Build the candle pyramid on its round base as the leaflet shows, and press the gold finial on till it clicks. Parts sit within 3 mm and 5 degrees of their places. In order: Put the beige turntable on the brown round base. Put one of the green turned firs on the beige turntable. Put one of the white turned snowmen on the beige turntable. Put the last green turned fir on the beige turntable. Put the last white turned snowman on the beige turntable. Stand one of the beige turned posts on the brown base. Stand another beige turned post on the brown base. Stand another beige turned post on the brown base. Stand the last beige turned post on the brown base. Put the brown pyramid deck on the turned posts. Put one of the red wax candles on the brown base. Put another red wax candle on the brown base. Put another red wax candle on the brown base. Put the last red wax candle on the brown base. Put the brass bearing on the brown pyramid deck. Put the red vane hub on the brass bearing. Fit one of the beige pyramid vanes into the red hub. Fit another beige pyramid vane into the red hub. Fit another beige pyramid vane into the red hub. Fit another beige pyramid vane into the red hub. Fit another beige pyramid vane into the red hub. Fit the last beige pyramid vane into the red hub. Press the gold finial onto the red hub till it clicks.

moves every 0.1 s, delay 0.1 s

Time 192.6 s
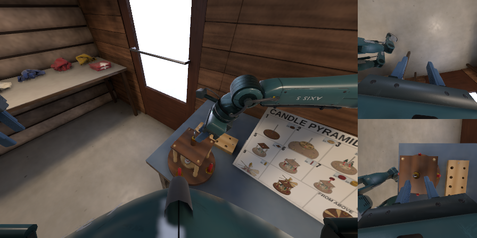C543 R521586319463592515538500593036e612528288 L381570305500600500455500589051e364539236 E500543

R538498495
R530502497
R521503497
R511502499
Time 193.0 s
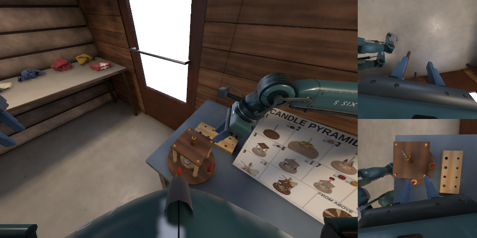C543 R533585317463592515538500593036e621531276 L381570305500600500455500589051e364539236 E500543

hold
hold
hold
B499499500
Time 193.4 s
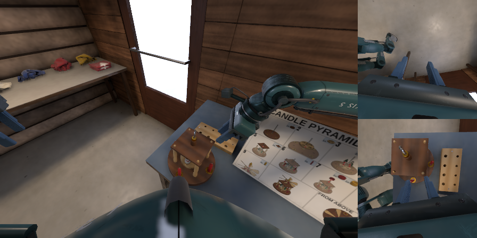C543 R534586317463592515538500593036e622531276 L381570305500600500455500589051e364539236 E500543

B496495502
B491490504
B486485506
B482480507
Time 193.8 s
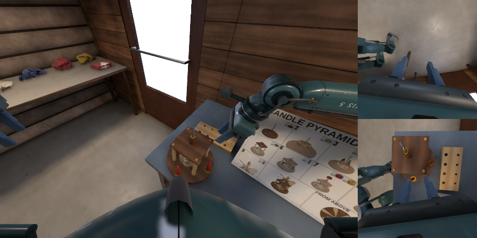C543 R534586317463592515538500593036e622531275 L381570305500600500455500589051e364539236 E500543

B478475509
B475471511
B472468513
B470465514
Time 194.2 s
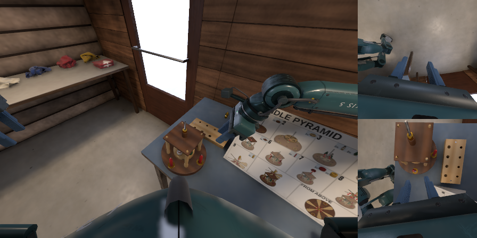C543 R534586317463592515538500593036e622531276 L381570305500600500455500589051e364539236 E500543

B468463514
B467462514
B467463514
B467462515
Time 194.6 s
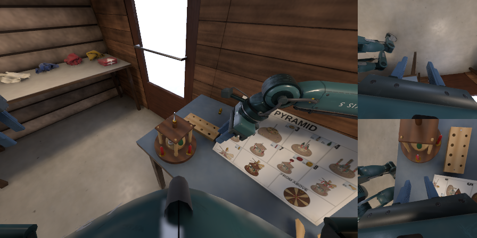C543 R534586317463592515538500593036e622531276 L381570305500600500455500589051e364539236 E500543

B468463514
B470465513
R500500500 B472469512
B475471512
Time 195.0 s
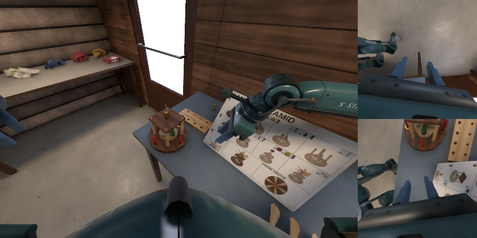C543 R534586317463592515538500593036e621531276 L381570305500600500455500589051e364539236 E500543

B478475510
B481479508
B485484506
B491489504
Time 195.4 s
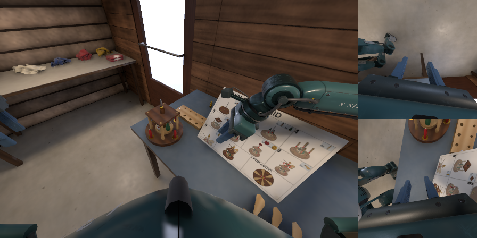C543 R534586317463592515538500593036e621531276 L381570306500600500455500589051e364540236 E500543

B496495502
hold
hold
hold
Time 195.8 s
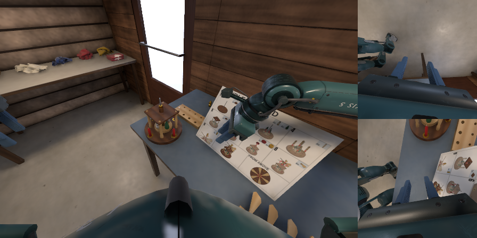C543 R534586317463592515538500593036e622531276 L381570305500600500455500589051e364539236 E500543

hold
R500498500500500500540
R501489500500502500540
R503478501500504500539
R512467504500509501500
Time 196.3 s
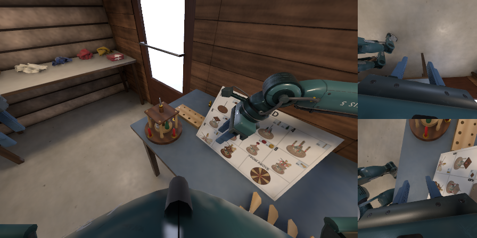C543 R535583317464592515539500592052e622530275 L381570305500600500455500589051e364539236 E500543

R522460506500513501500
R535465508500517501500
R545476510500520501500
R551487512501522501500
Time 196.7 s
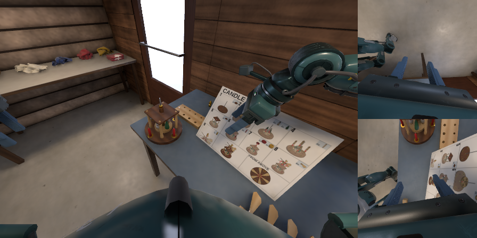C543 R546568320466591523557501582078e627529264 L381570306500600500455500589051e364539236 E500543

R553495512501523500500
R552499512501524500500
R551501512501525500500
R551501511501526500500
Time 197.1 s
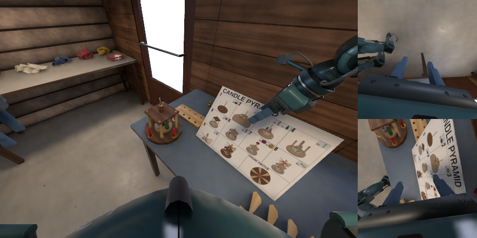C543 R568566325475590534582501558078e632534251 L381570305500600500455500589051e364539236 E500543

R551500511501527500500
R551500510501527500500
R551501510501526500500
R552501510501525500500
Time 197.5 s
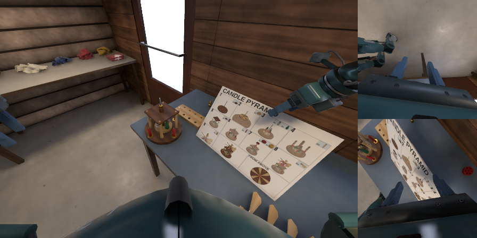C543 R590566330489590543598501522078e633538244 L381570305500600500455500589051e364539236 E500543

R552500510502525500500
R553500510502525499500
R553500510501524499500
R555501510501522499500
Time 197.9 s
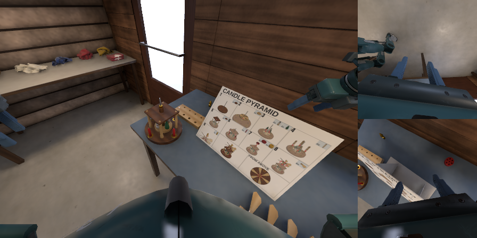C543 R612566334505589546599502486078e633539241 L381570305500600500455500589051e364539236 E500543

R556501510501520499500
R558502510501517499500
R558505511501514499500
R555517511501509499500
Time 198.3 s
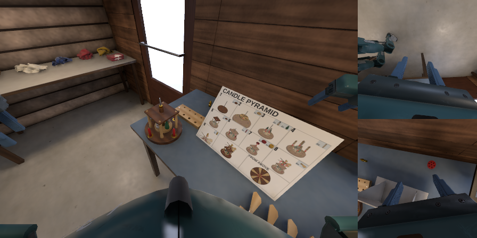C543 R636566339518588543591502459078e633539243 L381570305500600500455500589051e364539236 E500543

R549530511
R537545509
R523555507e499502505
R511561505e499501505 Le500498499
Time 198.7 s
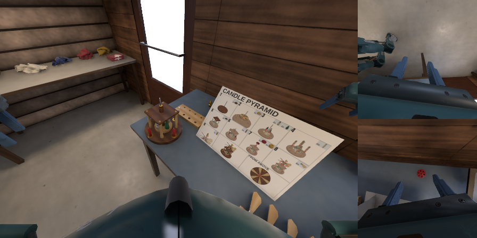C543 R655581343521588543588502453078e633540245 L381570306500600500455500589051e364539236 E500543

R503563504
R500563504
R500564503
R500558503
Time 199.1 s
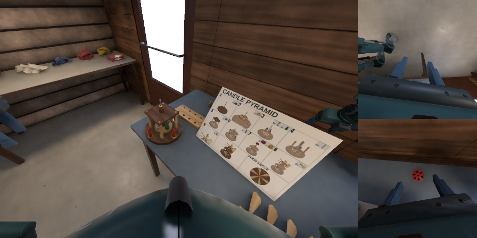C543 R657608345521588543589502454078e632542250 L381571305500600500455500589051e364540236 E500543

R500550502e495506520 Le500501500
R500536504
R502522506
R501512503
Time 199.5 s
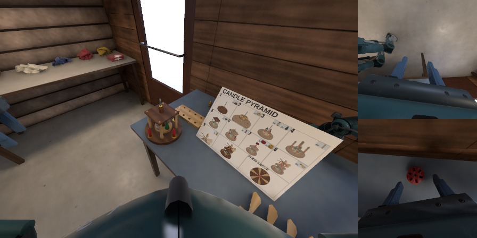C543 R657626346521588543589502454078e630545258 L381571305500600500455500589051e364540236 E500543

hold
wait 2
R500500500
R500501501
R500504503500499499500
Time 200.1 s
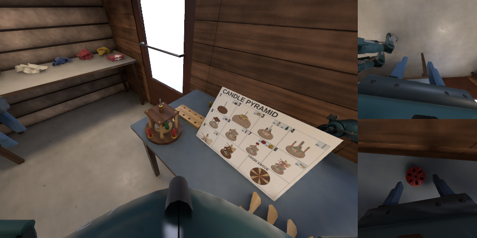C543 R658628347521588543589502454078e630545259 L381571305500600500455500589051e364540236 E500543

R499508506
R500512507
R502514508
R503513508
